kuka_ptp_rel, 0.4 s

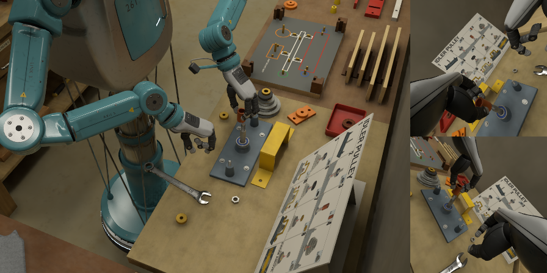R joints 20 59 -45 125 30 -59 39, 383 -232 1016, 0 0 -100, 94 34 0, 11, tips 15 28 124, 15 65 125, 6 43 74. L joints 60 8 -88 92 24 -74 69, 436 -68 1016, 0 0 -100, -94 34 0, 16, tips 15 -31 124, 24 -61 125, 6 -62 125. Torso joints 489. Base. Camera 730 -896 1899, -30 60 -74, 91 40 -4

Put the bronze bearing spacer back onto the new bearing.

R: PTP_REL {A1 -0.01, A2 0.04, A3 0.01, A4 -0.04, A5 0.04, A6 0.08, A7 -0.02}
R: GRIP(11.6)
L: PTP_REL {A1 0.20, A2 -0.83, A3 0.42, A4 -2.40, A5 0.50, A6 1.23, A7 -1.11}
L: GRIP(1.3)
